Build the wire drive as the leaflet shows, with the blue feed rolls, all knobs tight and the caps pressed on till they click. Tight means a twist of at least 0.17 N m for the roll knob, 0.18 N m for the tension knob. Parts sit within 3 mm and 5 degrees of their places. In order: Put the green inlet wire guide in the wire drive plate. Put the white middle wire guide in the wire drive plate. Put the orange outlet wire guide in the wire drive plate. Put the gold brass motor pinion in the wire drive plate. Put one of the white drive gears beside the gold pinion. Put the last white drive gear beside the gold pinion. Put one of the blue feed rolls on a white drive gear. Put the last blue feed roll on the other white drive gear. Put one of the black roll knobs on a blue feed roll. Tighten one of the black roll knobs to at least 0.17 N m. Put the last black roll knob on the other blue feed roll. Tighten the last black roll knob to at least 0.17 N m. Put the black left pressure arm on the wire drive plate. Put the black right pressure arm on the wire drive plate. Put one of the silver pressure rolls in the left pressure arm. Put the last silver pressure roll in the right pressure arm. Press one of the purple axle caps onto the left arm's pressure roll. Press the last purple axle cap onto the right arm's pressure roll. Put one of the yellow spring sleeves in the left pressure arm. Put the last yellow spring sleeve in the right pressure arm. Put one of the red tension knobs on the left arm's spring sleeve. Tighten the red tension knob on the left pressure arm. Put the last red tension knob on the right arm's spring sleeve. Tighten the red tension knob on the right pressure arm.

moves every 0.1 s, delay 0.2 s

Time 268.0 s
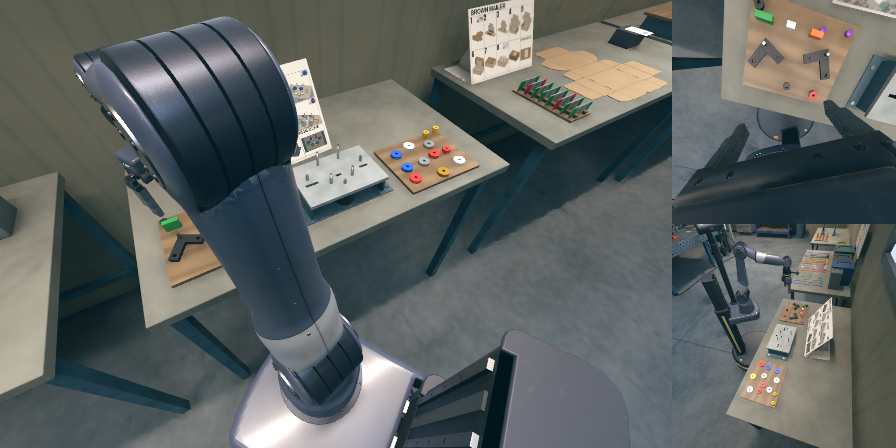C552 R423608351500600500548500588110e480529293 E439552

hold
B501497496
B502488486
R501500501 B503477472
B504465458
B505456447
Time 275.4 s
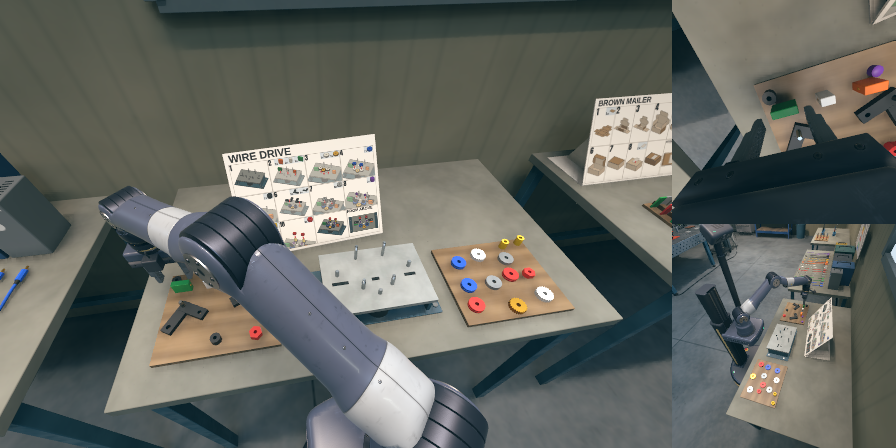C546 R400653356500600500599500517058e468569312 E490546

hold
hold
R500506498
R500513498500499500500
R501518498
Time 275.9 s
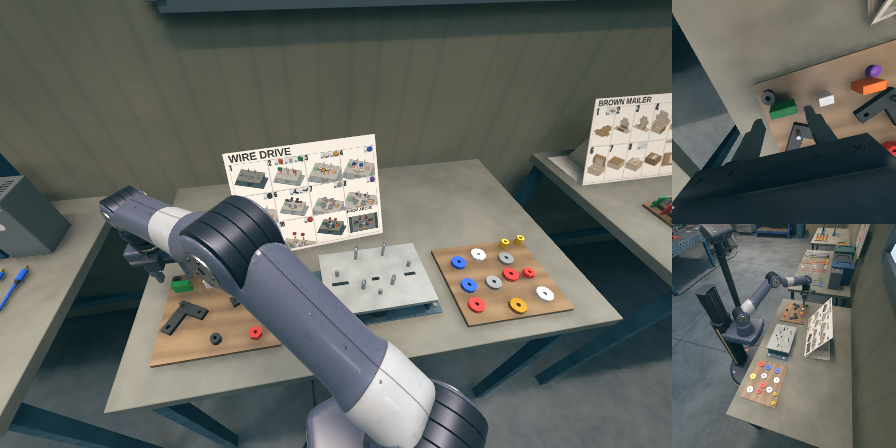C546 R400654355500600500599500517058e468569312 E490546

R501519499
R501514500
R501508500
hold
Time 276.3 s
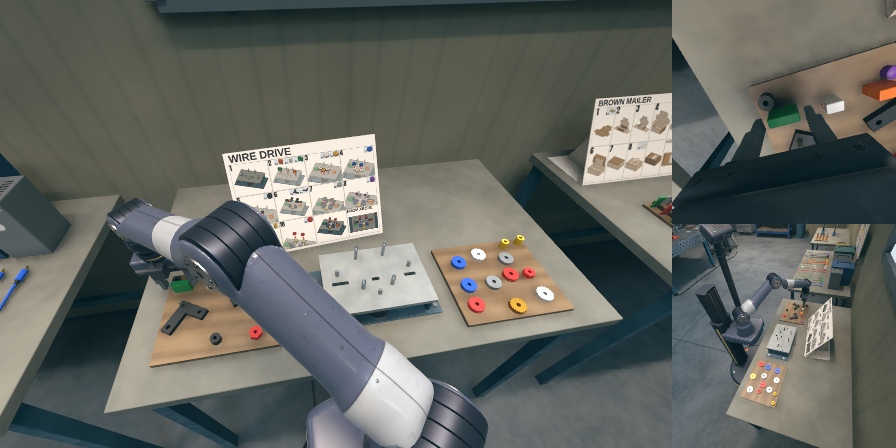C546 R400662355500600500598500518058e467572313 E490546

hold
R501499500500500500460
R501499500500500500460
R501499499500500501460
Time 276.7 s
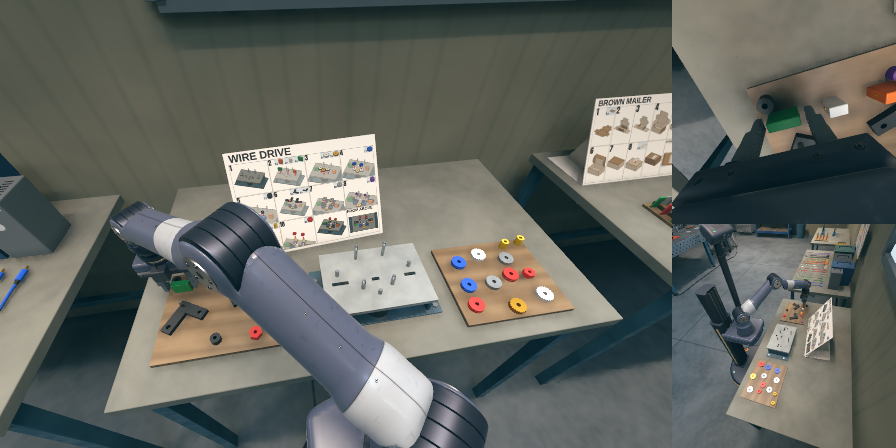C546 R400663355500600500598500518054e466572313 E490546

R501499499500500501460
R501499499500500500490
R501499500500500500490
R501499500500500500490
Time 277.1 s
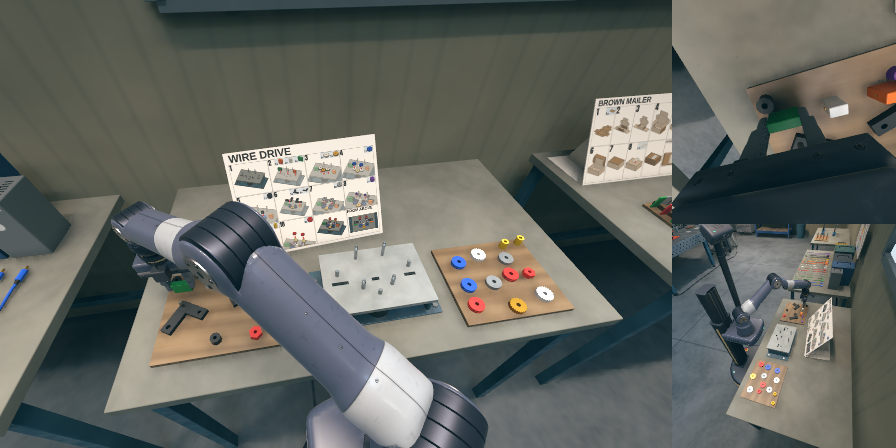C546 R400663355500600500598500518043e467572313 E490546

hold
R501499499
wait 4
R501494499
R502487499
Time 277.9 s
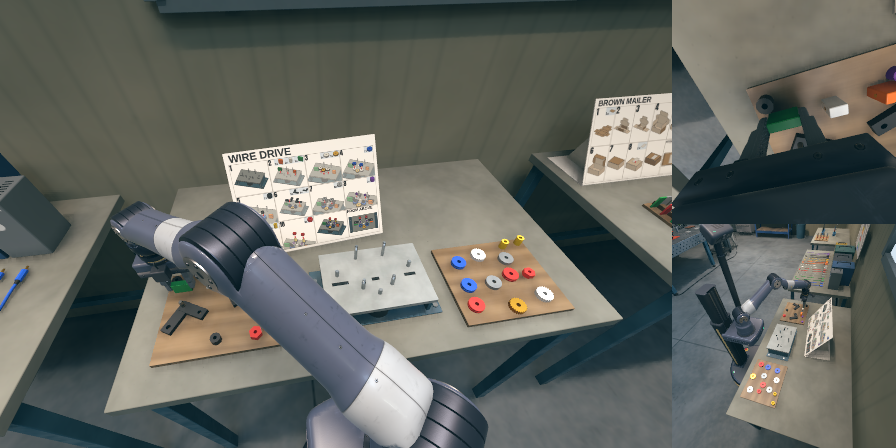C546 R400663355500600500598500518043e466572313 E490546

R506476500
R513468500
R528465499
R544468498
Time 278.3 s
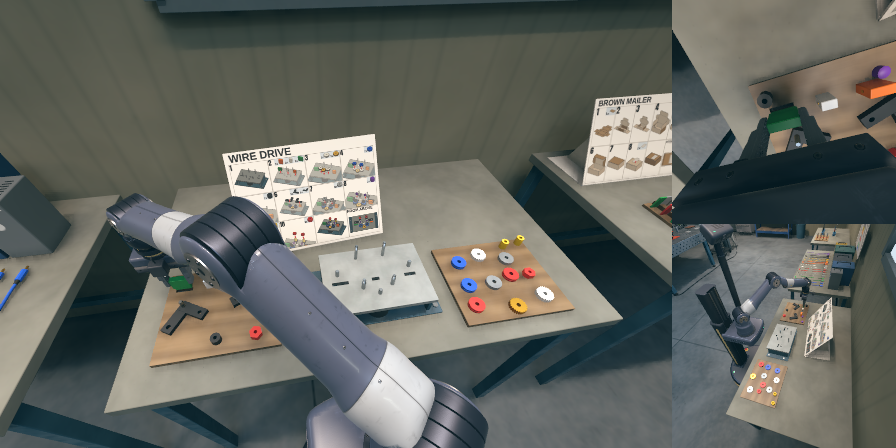C546 R403654355500600500598500518043e470567311 E490546

R555475497
R560483496
R561488496
R562491496
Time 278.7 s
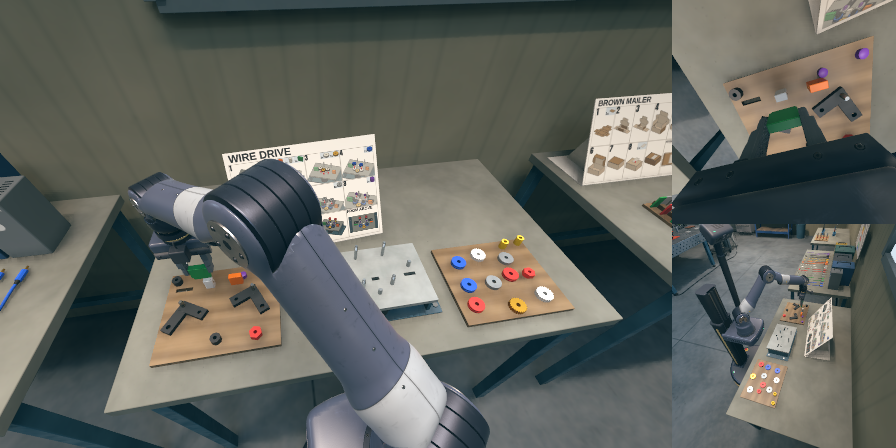C546 R424643354499600500598501518043e486549307 E490546

R561493497
R561493497
R561493497
R563494496
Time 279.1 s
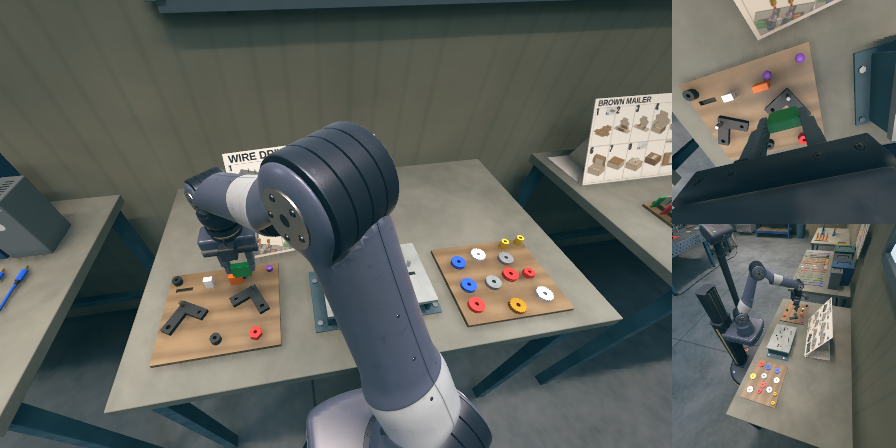C546 R450640353499600500598501518043e502538301 E490546

R563495496
R562496497
R561496497
R559496497500501499500
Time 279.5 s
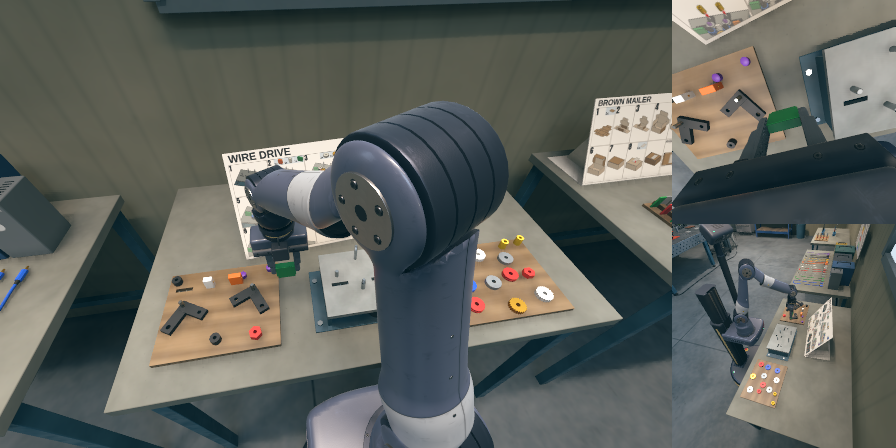C546 R477638351499600500598501518043e517532293 E490546

R551499498
R540504499
R526510499
R513514499
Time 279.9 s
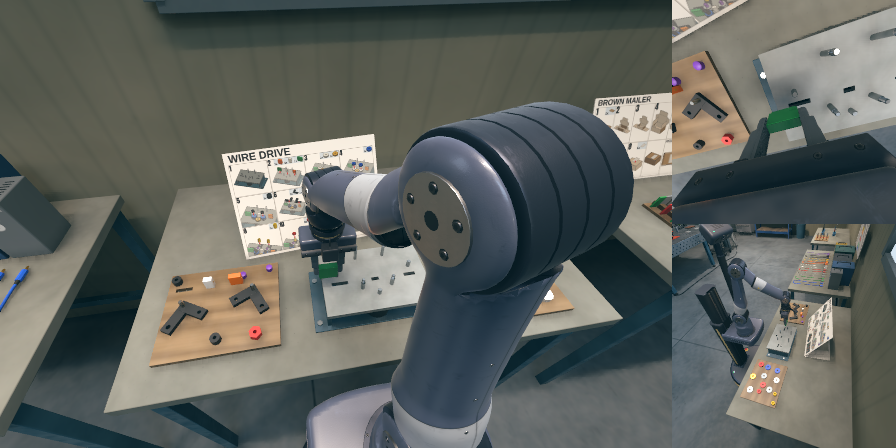C546 R499638350499600500599501517043e525529288 E490546

R504512500
R502507500
R501503500
hold
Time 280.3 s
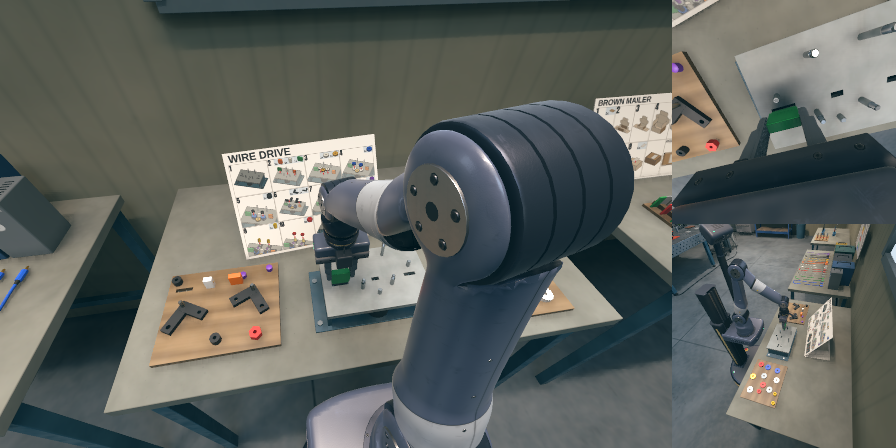C546 R502643350500600499599500517043e525530290 E490546

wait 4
R500499500
hold
R500500500
hold
hold
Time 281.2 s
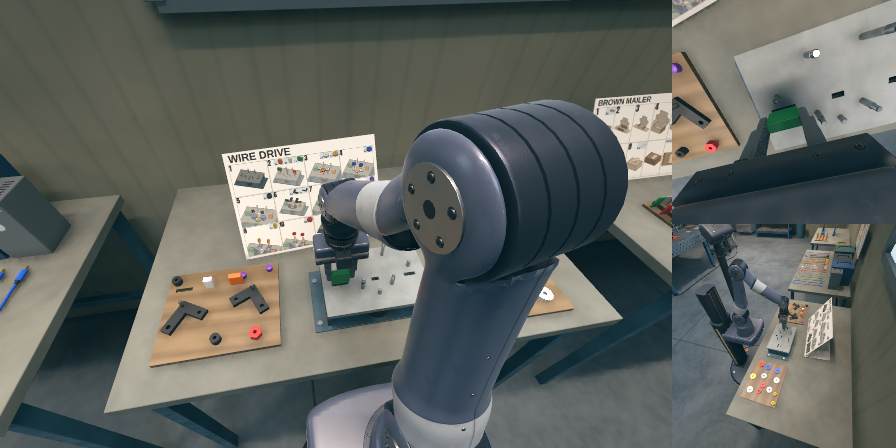C546 R502643350500600500599500517043e525530290 E490546

R500502500
R500504499
R500506499
R501507499
R500507500
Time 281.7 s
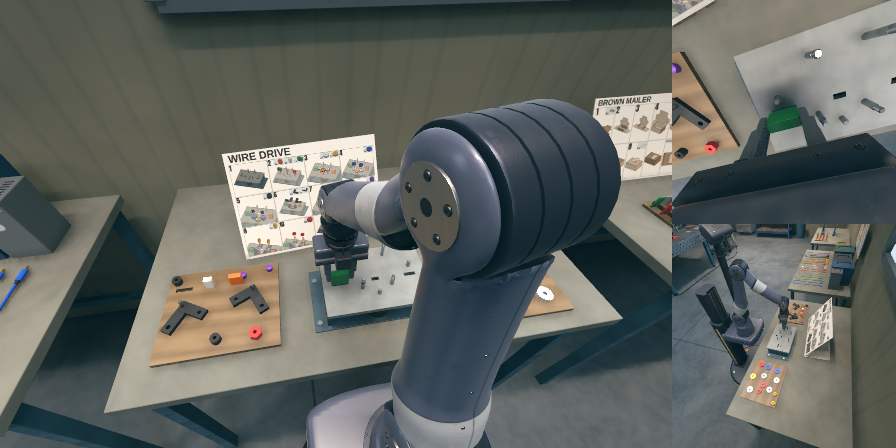C546 R502645350500600500599500517043e524530291 E490546

R500506500
hold
hold
R500501500500500501514
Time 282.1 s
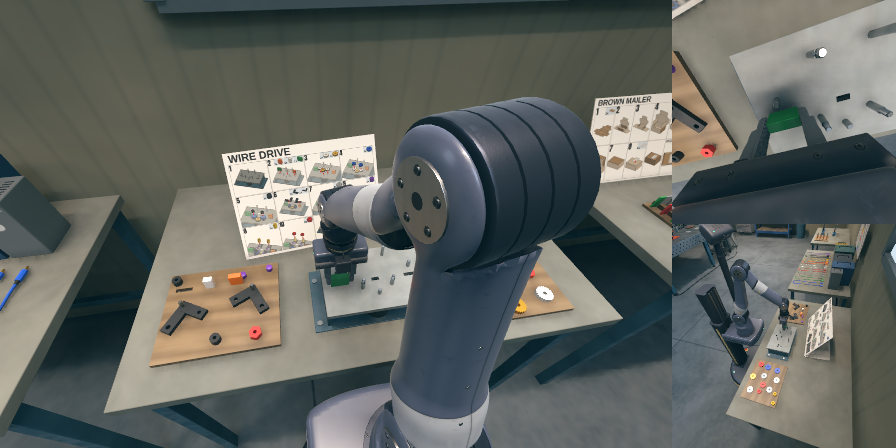C546 R502647350500600500599500517043e524531293 E490546

R500501500500500500509
hold
hold
hold
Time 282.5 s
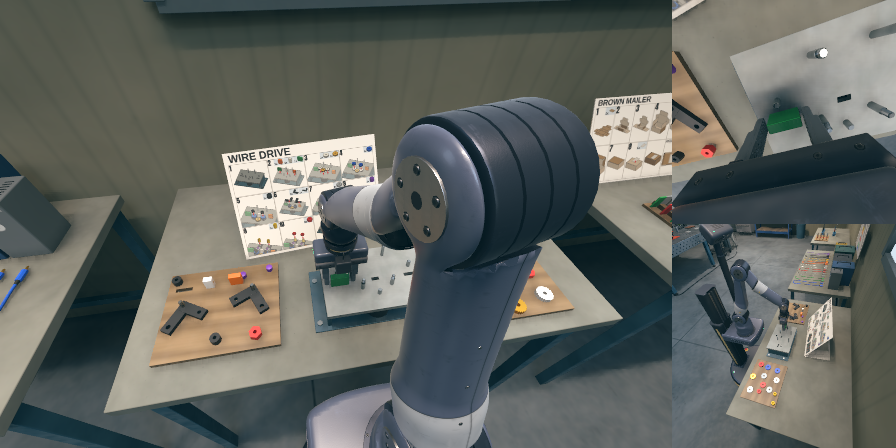C546 R502648350500600500599500517052e523531293 E490546

hold
R501495499
R500488499
R498481500
R494478501
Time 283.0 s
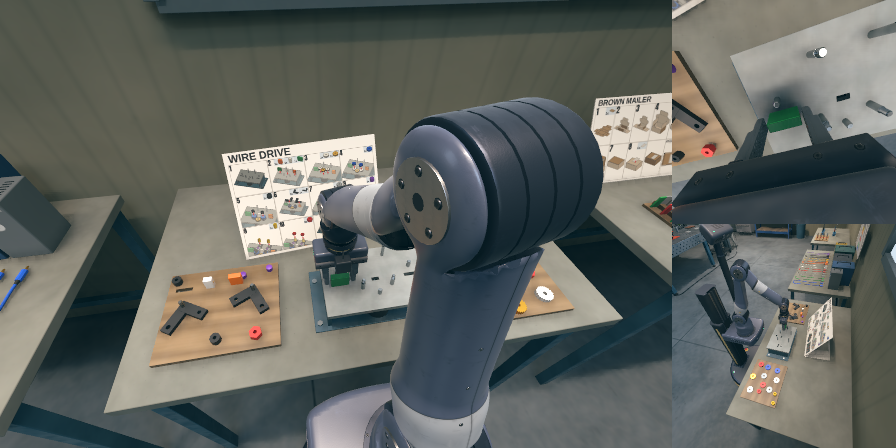C546 R502645350500600500599500517052e524530291 E490546

R482482502
R469489503500500501484
R455498505
R446504505500500500500
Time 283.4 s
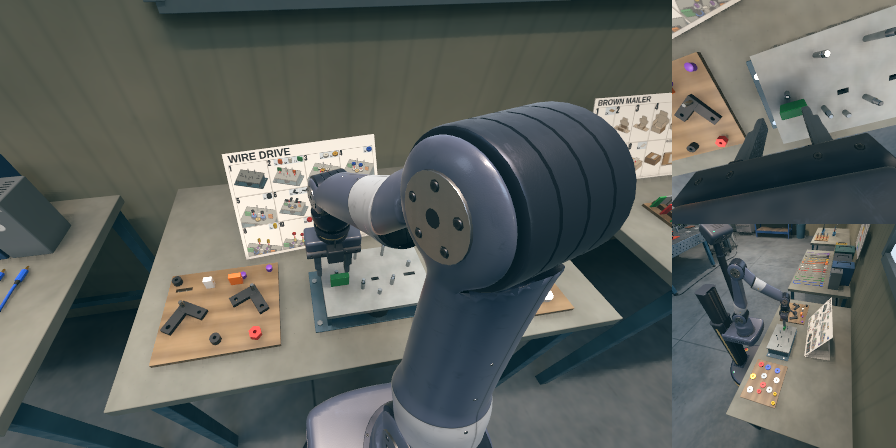C546 R494638351500600500599500517052e523530289 E490546

R442506505
R443506505
R443506505
R442506505
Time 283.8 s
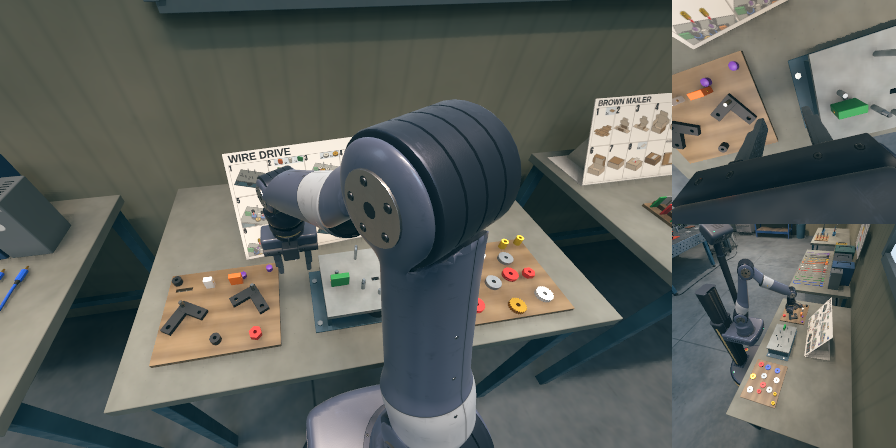C546 R470640353501600500599499517047e512534297 E490546

R442507506
R444508507
R445507506
R445507505
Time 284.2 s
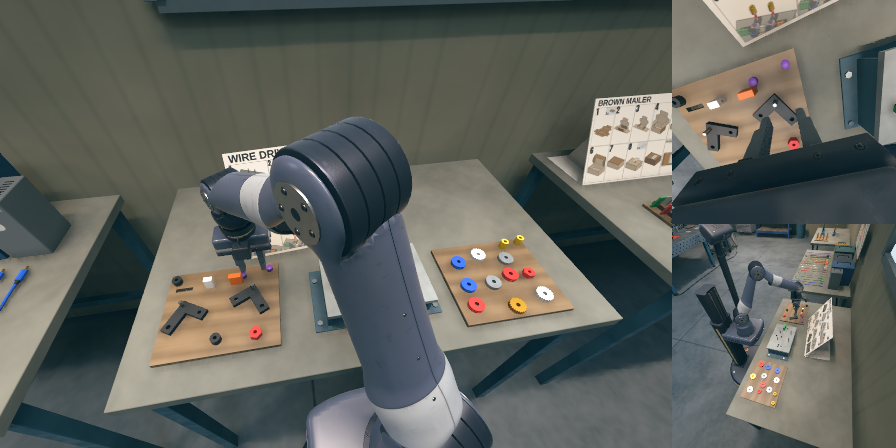C546 R445643356501600500599499517036e497542305 E490546

R449508504
R457510504
R470514502
R482516501
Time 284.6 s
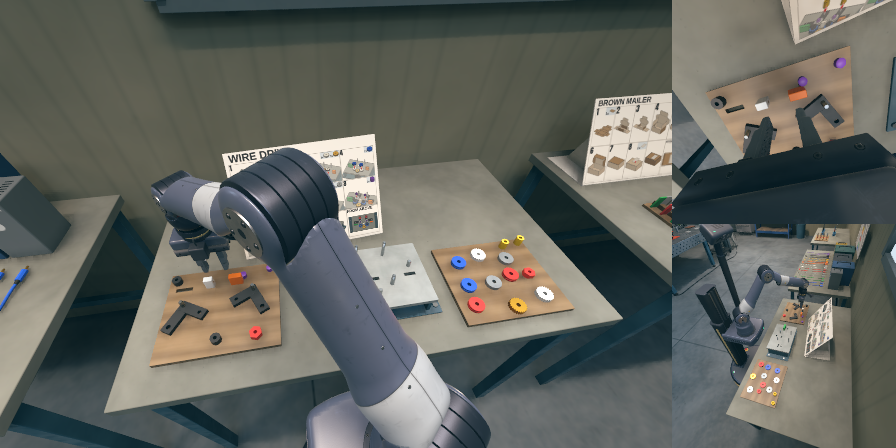C546 R422647358501600500599499517036e483553310 E490546

R491513500
R497509499
R500504499
hold
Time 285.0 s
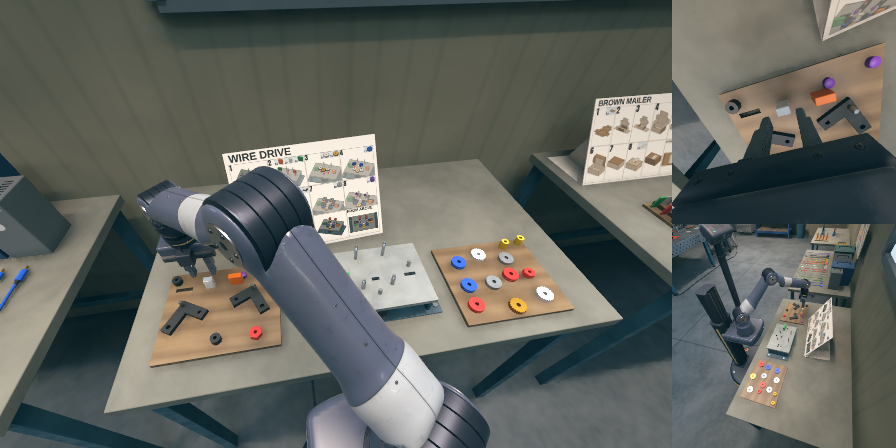C546 R417653358500600500599500517036e478558312 E490546

hold
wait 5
R502505499
R502513499500501500500
R501519500
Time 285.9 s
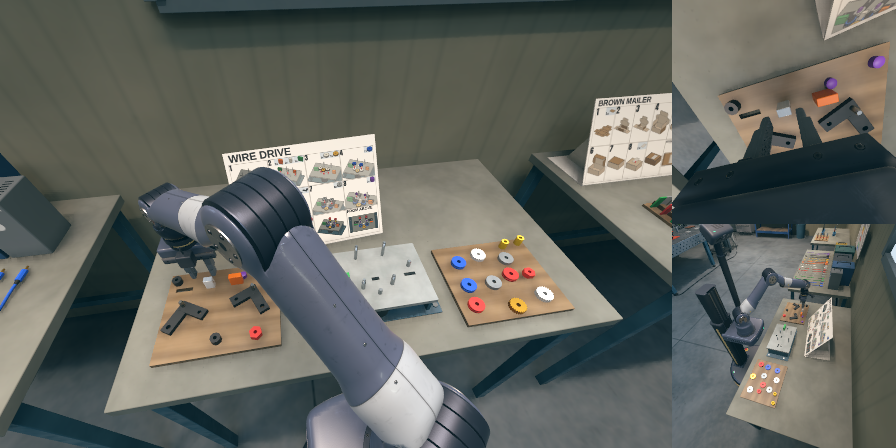C546 R417653358500600500599500517036e478558312 E490546

R501519500
R501515499
R501508499
hold
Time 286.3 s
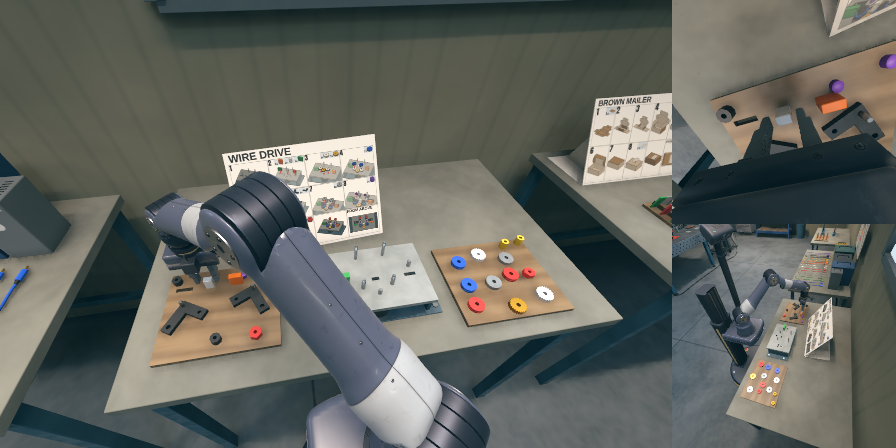C546 R417662358500600500599500516036e476562313 E490546

R501500499
R501499499500500500464
hold
hold
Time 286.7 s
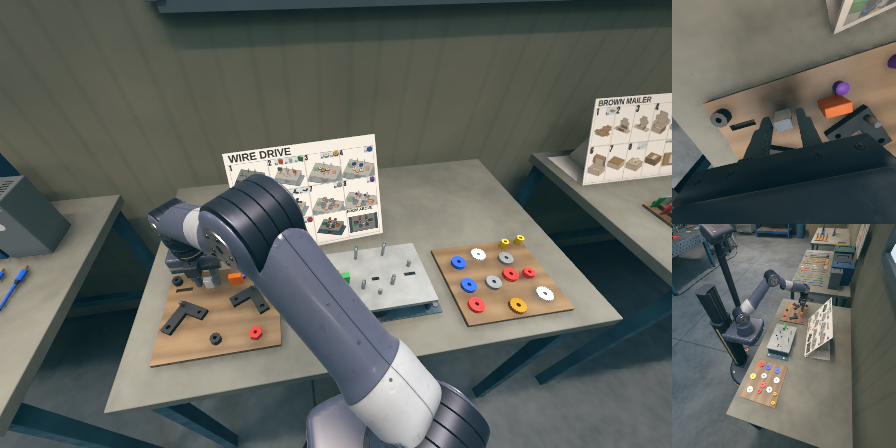C546 R417663358500600500599500516035e476562313 E490546

hold
hold
hold
hold
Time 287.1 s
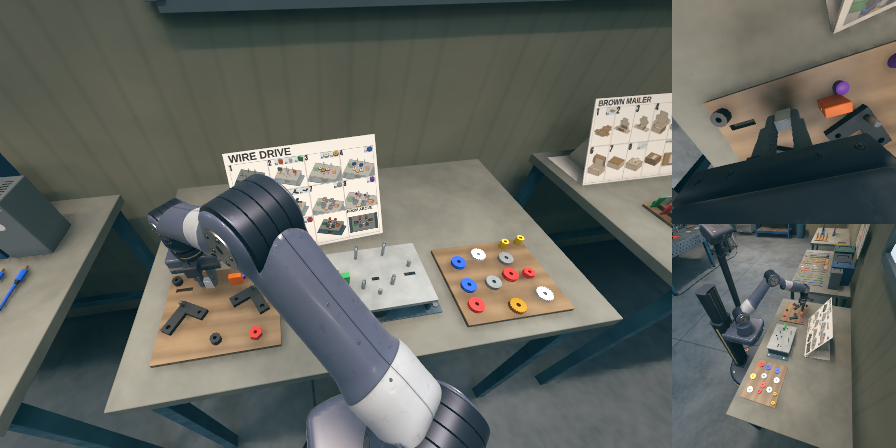C546 R417663358500600500599500516021e476562314 E490546

hold
R501494500
R502487500
R506478500
R514472499
R529470499
R544471498
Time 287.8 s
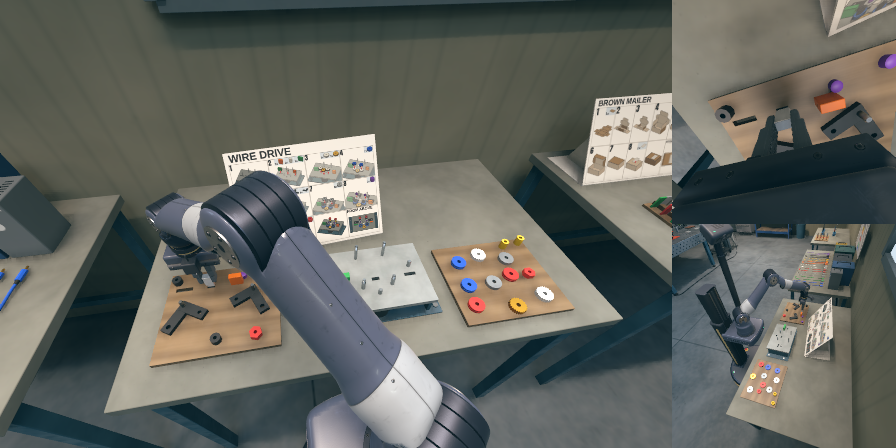C546 R419656358500600500599500516021e479557312 E490546

R553477497500500500500
R557482497
R560485496
R560485496
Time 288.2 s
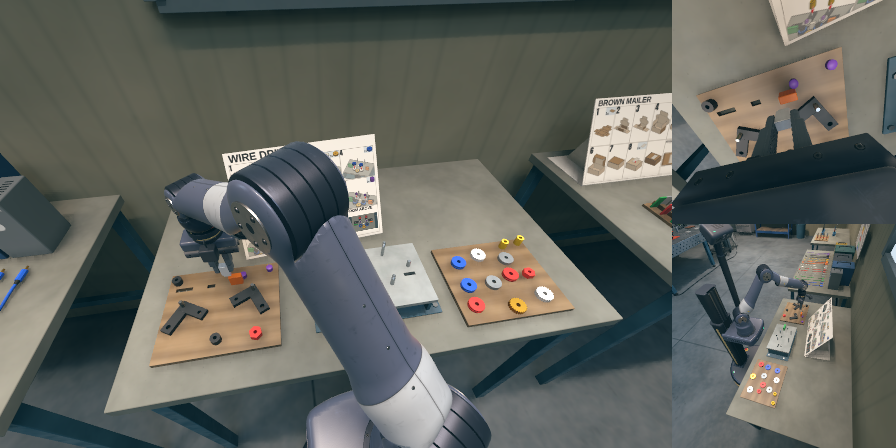C546 R438646357500600500599500516021e494544306 E490546

R560485497
R560485498
R560486497
R560487497
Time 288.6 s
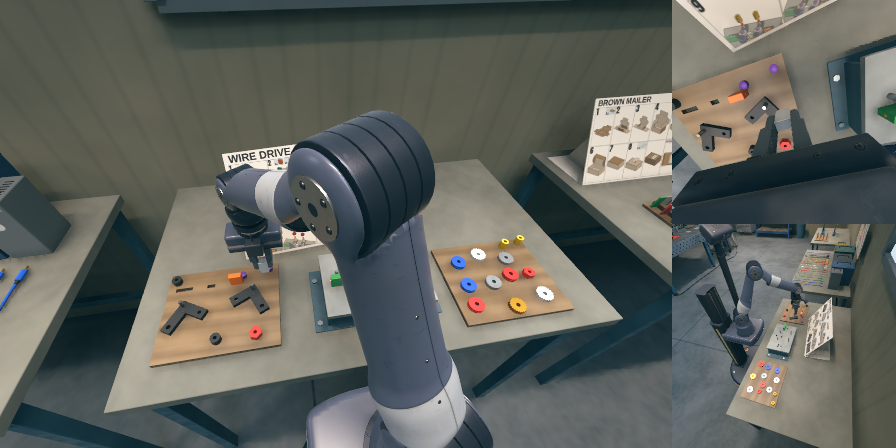C546 R463639356499600500599501516021e510535299 E490546

R559488498
R560489498
R560491497
R560493497
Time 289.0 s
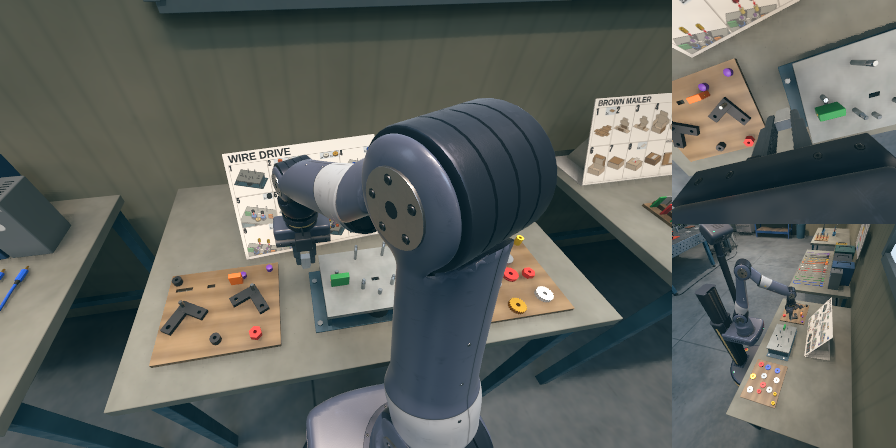C546 R488634355499600500599501516021e523530290 E490546

R557498496
R552505497500499499500
R541515499
R529522500
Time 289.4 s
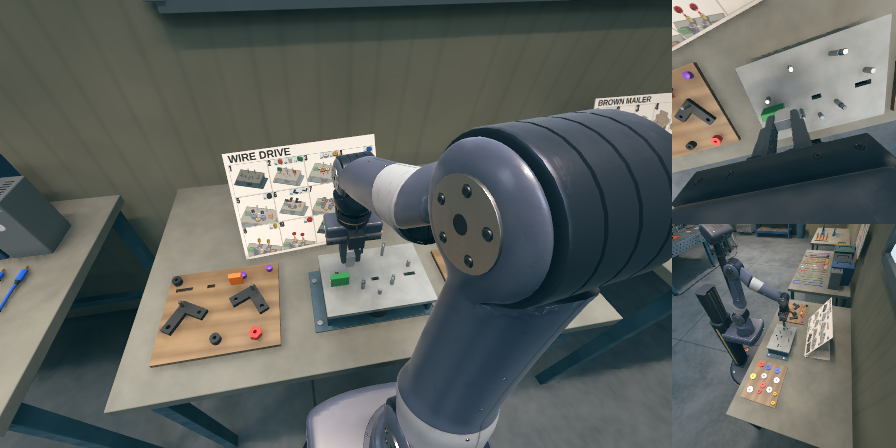C546 R513632353499600500599501516021e530528283 E490546

R516522501
R506517501
R501511500
R500506500
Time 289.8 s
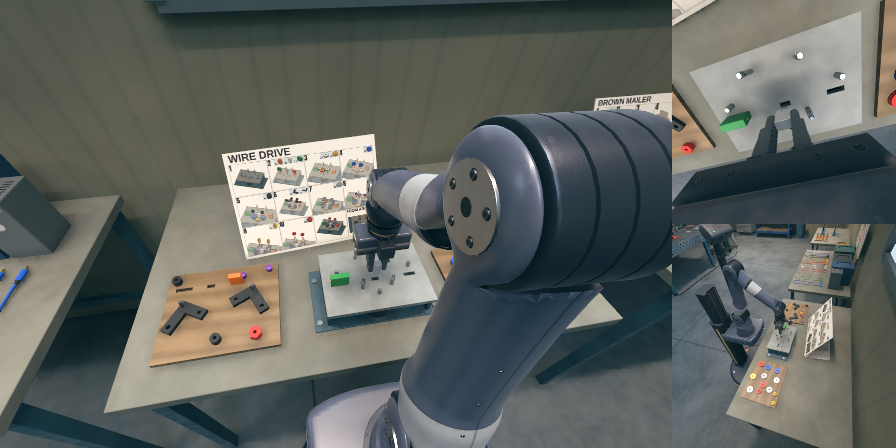C546 R524641353500600500599500517021e530529288 E490546

hold
R501501500
hold
hold
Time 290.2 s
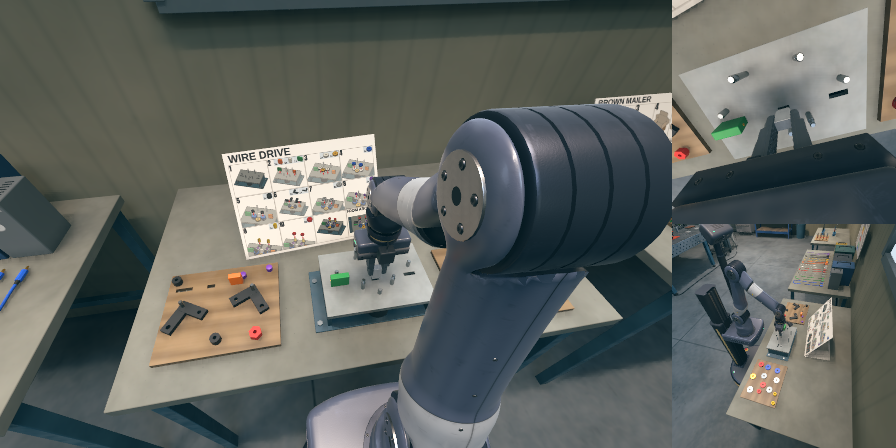C546 R524643353500600500599500517021e530529290 E490546

hold
hold
hold
R499500500
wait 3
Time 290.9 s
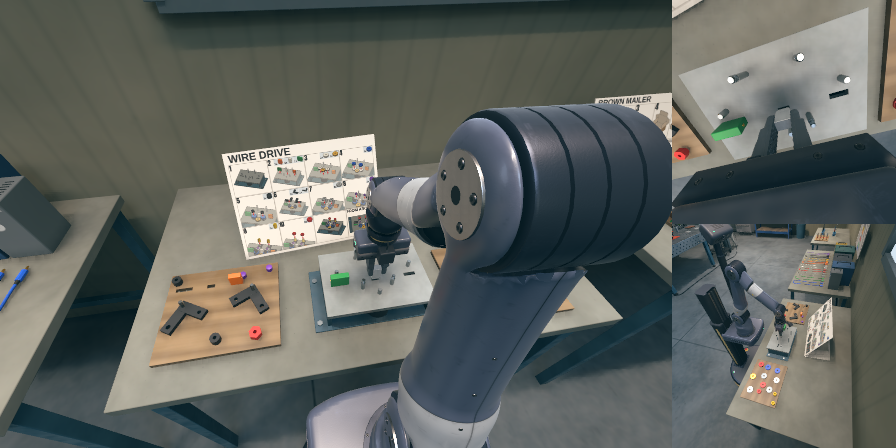C546 R523644353500600500599500517021e530530290 E490546

R501502499
R501504499
R501506500
R501507500
R501507500
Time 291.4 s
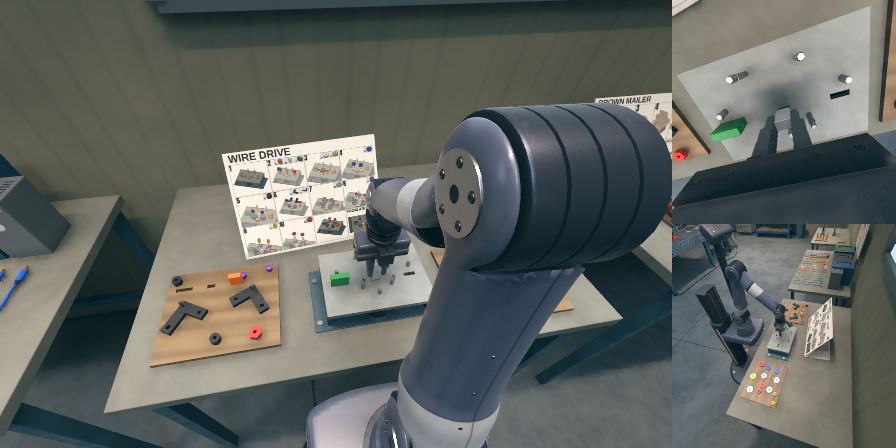C546 R523645353500600500599500517021e530530291 E490546

R501505500
hold
R500502499
hold
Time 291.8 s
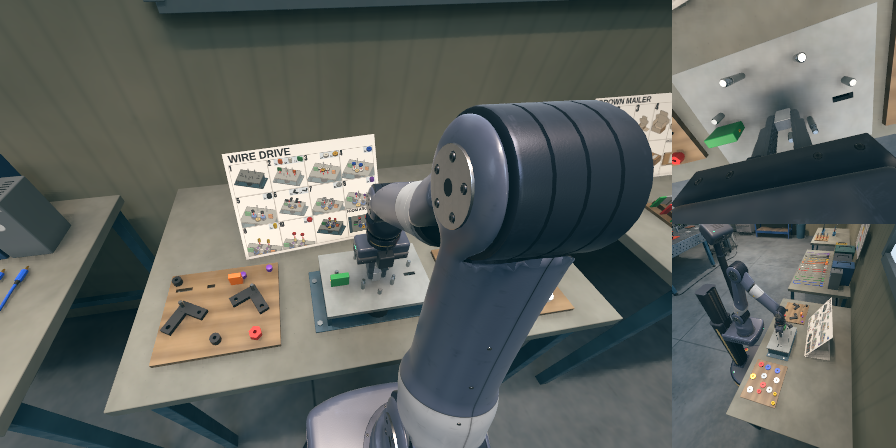C546 R524647353500600500599500517021e530530293 E490546

hold
R500502499500501500515
R500502499500501500509
hold
hold
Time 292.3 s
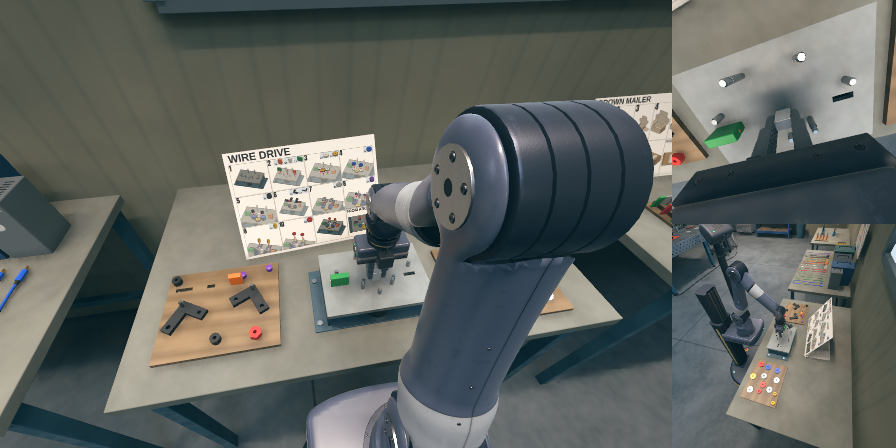C546 R524648353500600500599500516030e530530293 E490546

R501499500
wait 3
R500494499
R499487499
R495478500
R488472501
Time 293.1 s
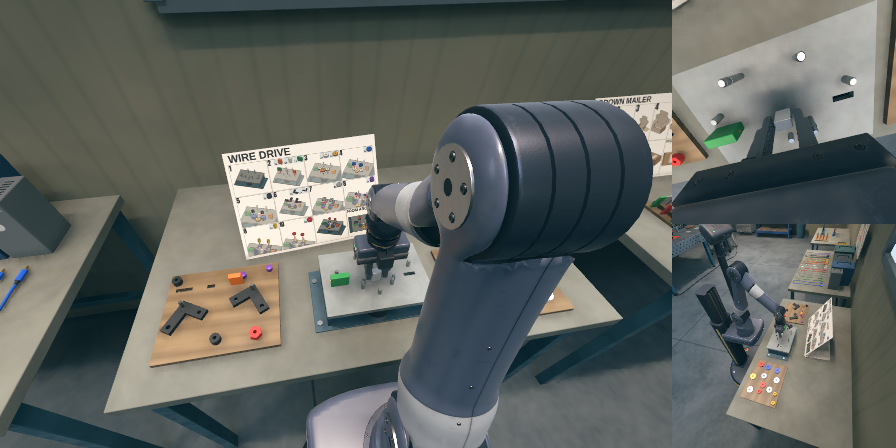C546 R524646353500600500599500516030e530530291 E490546

R474472502
R460477503500499500516
R448486504
R443496504499500501500
